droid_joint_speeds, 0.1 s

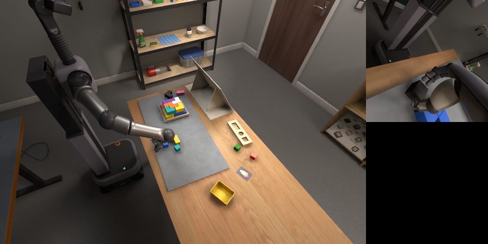R joints 81 76 70 60 -49 -90 -136, 359 -452 863, 0 0 -100, -36 93 0, 39, tips 12 14 104, 20 65 106, 6 65 106, -8 34 55. Torso joints 813. Base. Camera 248 -1102 1820, 26 60 -76, 91 -41 -1

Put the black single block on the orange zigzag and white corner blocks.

[-0.01, -0.02, -0.01, -0.02, 0.01, 0.01, -0.02, 0.52, 0.000, 0.000, 0.000, 0.000, 0.000, 0.000, 0.000, 0.000, 0.000, 0.000, 0.000, 0.000, 0.000, 0.000, 0.000, 0.00]
